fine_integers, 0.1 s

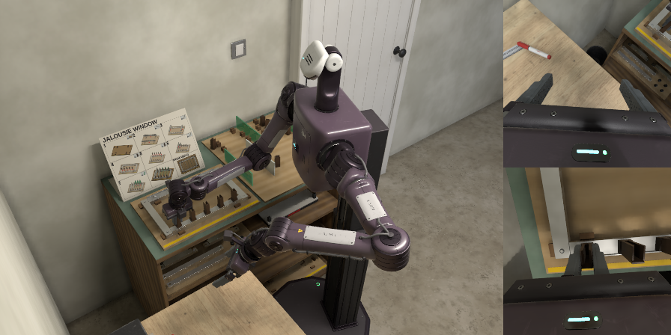R 582 -172 71, 9 -24 -97, -94 -35 0, 15. L 474 274 265, 56 -32 -77, -50 -87 0, 110. Base. Camera 599 1207 1425, -18 -76 -63, -97 25 -2
58161,-17190,7070,24436,-17030,3209,1541,47362,27439,26512,26990,-7224,9824,11000,0,0,0

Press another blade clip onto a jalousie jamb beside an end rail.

58195,-17230,6305,24429,-17038,3209,40,47365,27445,26508,27001,-7231,9817,11000,-9,9,0
